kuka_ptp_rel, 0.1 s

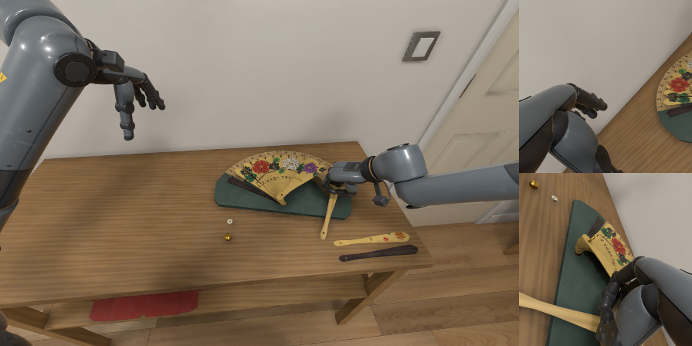R joints 104 63 -138 104 29 6 57, 592 -150 87, 16 -5 -99, 45 89 3, 0, tips 17 39 108, 24 50 109, 6 44 71, -13 40 63. L joints 26 61 7 128 61 -104 37, 516 319 345, 0 0 -100, -100 0 0, 96, tips 17 13 122, 29 -106 123, 6 -107 125, -18 -107 121. Torso joints 671. Base. Head 8 45. Camera 130 12 607, 70 10 -71, 14 -99 0

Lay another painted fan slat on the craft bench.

R: PTP_REL {A1 -0.73, A2 0.58, A3 0.71, A4 0.10, A5 -0.24, A6 -0.11, A7 -0.41}
R: GRIP(0.1)
R: SET_thumb({thumb_x -1.0, thumb_y -4.2, thumb_z 0.3})
R: SET_index({index_x 0.5, index_y 4.4, index_z 1.1})
L: PTP_REL {A1 0.07, A2 0.01, A3 -0.07, A4 0.01, A5 0.00, A6 -0.03, A7 0.05}
